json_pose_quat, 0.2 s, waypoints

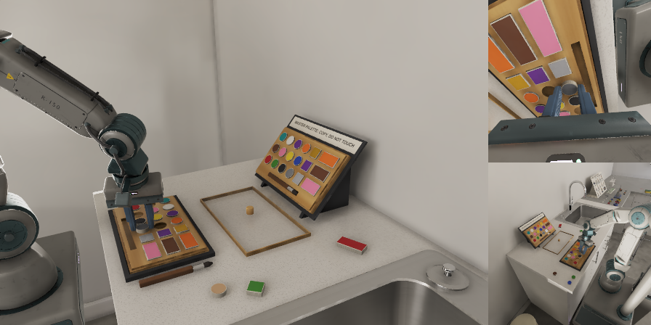R 326 -70 35, 7 25 -97, -97 25 0, 27. Base. Camera 248 -815 447, 38 85 -36, 91 -42 -4
{"arm": {"position": [0.326, -0.070, 0.035], "rotation": [0.103, -0.608, 0.783, 0.078], "gripper": 0.027}, "base": [0.000, 0.000, 0.000]}

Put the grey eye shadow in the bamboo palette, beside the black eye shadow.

{"arm": {"position": [0.326, -0.070, 0.033], "rotation": [0.102, -0.609, 0.783, 0.078], "gripper": 0.024}}
